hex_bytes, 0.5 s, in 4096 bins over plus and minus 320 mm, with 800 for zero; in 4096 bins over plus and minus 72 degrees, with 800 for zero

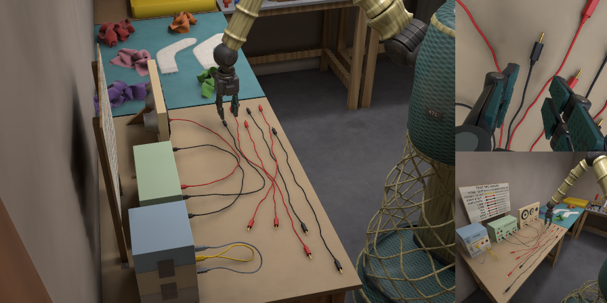R -36 1108 1767, 0 100 1, 95 0 30, 40. Base. Camera 1193, -2 59 81, 100 3 0

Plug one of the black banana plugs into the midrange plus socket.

8268128518017FE817A4A800800800
